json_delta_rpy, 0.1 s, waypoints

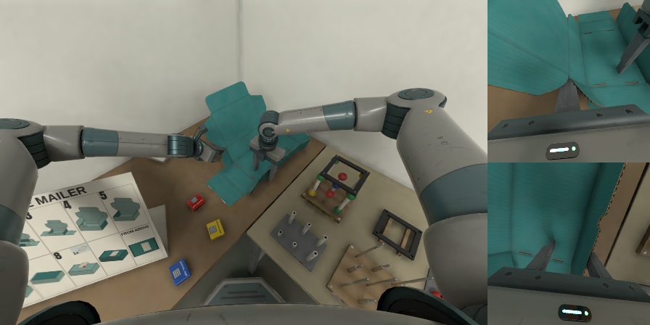R 584 -104 15, 1 0 -100, -68 -74 0, 70. L 686 69 48, 54 -51 -67, -69 -72 -1, 0. Base. Head -2 50. Camera 131 -2 628, 64 -2 -77, -4 -100 0

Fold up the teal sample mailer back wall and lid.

{"right": {"position": {"x": -4.4, "y": 1.5, "z": -12.7}, "rotation": {"roll": -0.7, "pitch": 1.5, "yaw": 1.0}}, "left": {"position": {"x": -7.5, "y": -15.9, "z": 15.6}, "rotation": {"roll": -2.1, "pitch": -1.4, "yaw": 0.0}}, "base": {"forward": 0.2, "left": 0.1, "turn_left": 0.0}, "head": {"pan": 0.1, "tilt": -0.4}}
